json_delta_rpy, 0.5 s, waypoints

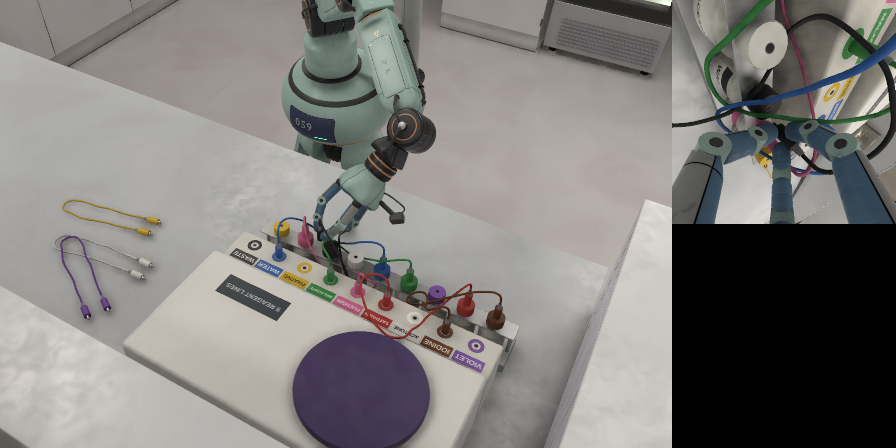R 577 342 135, 59 -39 -71, 60 -38 70, 11, tips 0 -15 147, 12 3 148, -12 4 148. Base. Camera 1342 798 1027, -62 -35 -70, -50 87 1

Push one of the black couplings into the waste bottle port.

{"arm": {"position": {"x": -2.7, "y": 25.4, "z": -1.1}, "grip": 0.00, "thumb": {"thumb_x": 0.0, "thumb_y": 0.1, "thumb_z": 0.0}, "index": {"index_x": -10.7, "index_y": -1.1, "index_z": -4.6}, "middle": {"middle_x": 10.7, "middle_y": -1.4, "middle_z": -4.7}}, "base": {"forward": 0.0, "left": 0.1, "turn_left": 0.0}}
